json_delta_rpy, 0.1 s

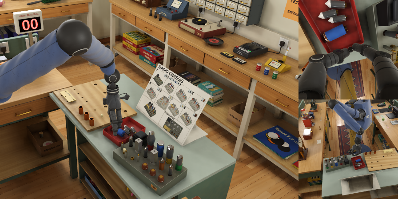R 341 -761 98, -12 -6 -99, -89 -43 14, 31, tips 0 -7 172, 15 19 177, -15 72 178. Base. Camera -1024 -983 1127, 85 3 -53, 8 -99 6

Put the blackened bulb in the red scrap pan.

{"arm": {"position": {"x": 0.0, "y": 0.3, "z": -1.1}, "grip": 0.10}}
